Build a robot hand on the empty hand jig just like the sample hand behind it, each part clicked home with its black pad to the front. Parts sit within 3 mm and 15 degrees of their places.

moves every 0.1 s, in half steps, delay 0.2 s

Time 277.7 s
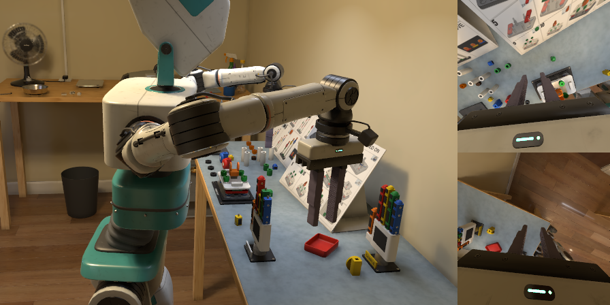C519 R551614474500600500410500456036e489555433 L541638673500600500492500400036e470586692

L518522562500490500500
L523528579500488500500
L526532592500484500500
L529532598501482499500
L529534601501484499500
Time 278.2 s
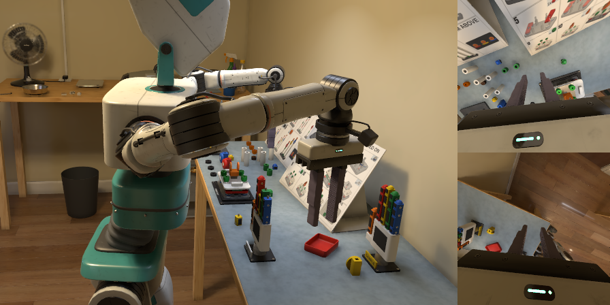C519 R551614474500600500410500456036e489555433 L546643689500600500501500400036e472587692

L529536601501484499500
L528544596503486500500
L524554586503488500500
L517566555
L509572525503498497500
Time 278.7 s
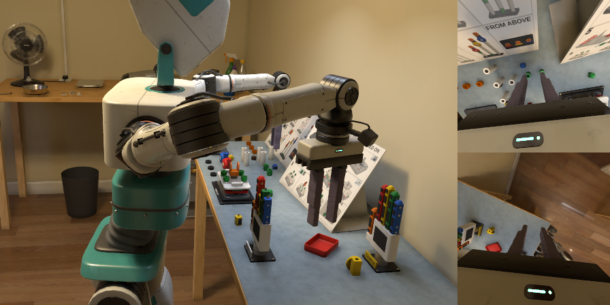C519 R551614474500600500410500456036e489555433 L553654715499600499516499401036e486589687

L502560509
L500540503
L503520500
hold
L500500500
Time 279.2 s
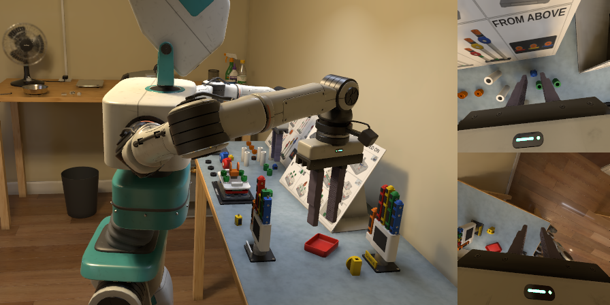C519 R551614474500600500410500456036e489555433 L555669720500600500518500402036e488594686

hold
hold
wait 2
L500508500
L500518500
L500524500
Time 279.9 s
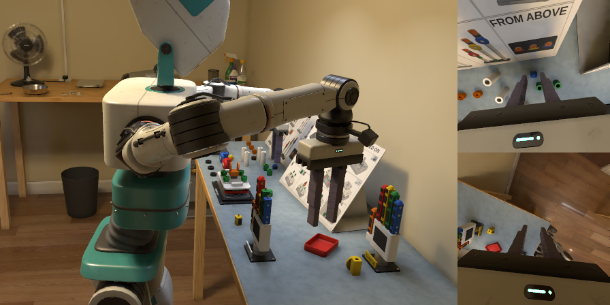C519 R551614474500600500410500456036e489555433 L555669720500600500518500402036e488594686

L500524500
L500524500
L500522500
L500514500
L500506500
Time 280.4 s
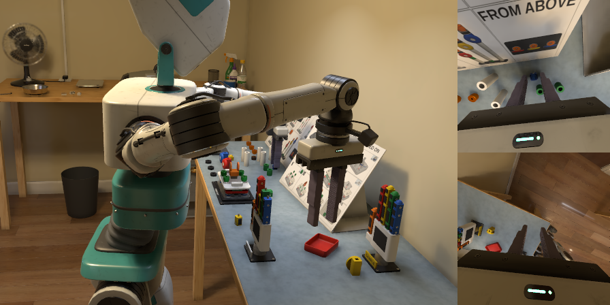C519 R551614474500600500410500456036e489555433 L555675720500600500518500402036e489596685

hold
L500500500500500500464
hold
hold
hold
hold
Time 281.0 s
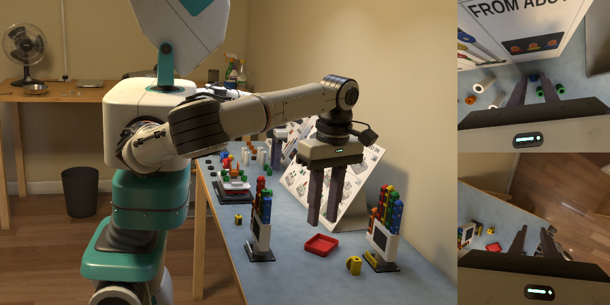C519 R551614474500600500410500456036e489555433 L555677720500600500518500402030e489597685

hold
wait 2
L500472500
L500444500
L499416499
L497398494e492460510
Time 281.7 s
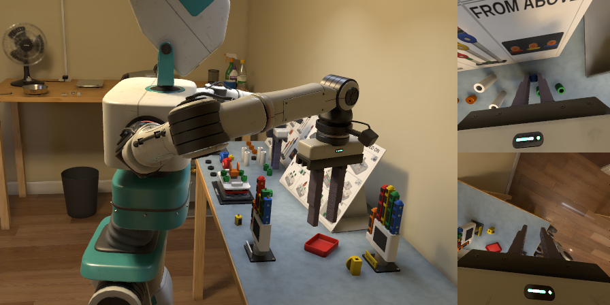C519 R551614474500600500410500456036e489555433 L555673720500600500518500402021e488595686

L496392471499508501500
L493402442500516503500
L488432406500526503500
L484460380499532501500
L481474369499536501500
